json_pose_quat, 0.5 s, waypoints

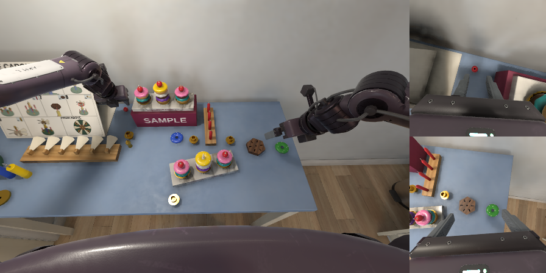R 457 -282 154, 41 10 -91, 22 -97 0, 110. L 686 340 80, 42 6 -91, 15 -99 0, 38. Base. Head -2 56. Camera 127 -3 637, 55 -2 -83, -4 -100 0
{"right": {"position": [0.457, -0.282, 0.154], "rotation": [0.027, -0.970, -0.109, -0.216], "gripper": 0.110}, "left": {"position": [0.686, 0.340, 0.080], "rotation": [0.016, -0.974, -0.071, -0.216], "gripper": 0.038}, "base": [0.000, 0.000, 0.000], "head": [-0.036, 0.979]}

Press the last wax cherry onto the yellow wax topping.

{"left": {"position": [0.714, 0.355, 0.018], "rotation": [0.017, -0.974, -0.070, -0.216]}}
